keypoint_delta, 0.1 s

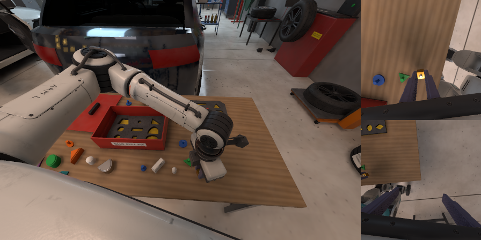R 442 188 64, 0 100 0, 96 0 -29, 128. L 72 463 150, 1 100 0, 28 0 -96, 20. Base. Head 17 49. Camera 521, 0 76 65, 100 0 0

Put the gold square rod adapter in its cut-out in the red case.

R500500500499500500499500500 L461478523492499520505499482 B500500500 E499500
